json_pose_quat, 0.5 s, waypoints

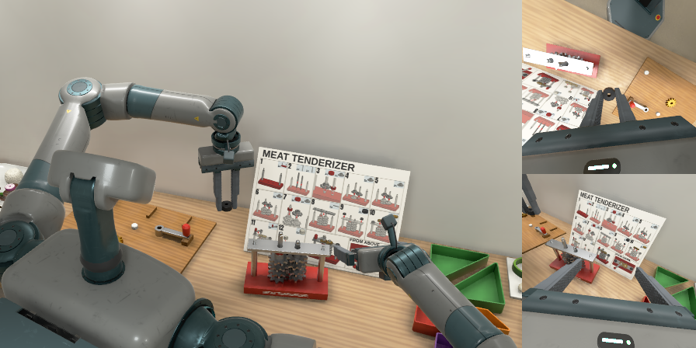R 608 -273 228, 65 53 -54, 63 -78 0, 128. L 581 95 231, 0 0 -100, -70 71 0, 28. Base. Camera -460 -565 1169, 73 39 -57, 49 -87 2
{"right": {"position": [0.608, -0.273, 0.228], "rotation": [0.158, -0.828, -0.294, -0.450], "gripper": 0.128}, "left": {"position": [0.581, 0.095, 0.231], "rotation": [0.001, 0.381, -0.925, -0.001], "gripper": 0.028}, "base": [0.000, 0.000, 0.000]}

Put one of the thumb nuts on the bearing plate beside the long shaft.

{"left": {"position": [0.578, 0.020, 0.224], "rotation": [0.002, 0.585, -0.811, -0.001], "gripper": 0.000}}
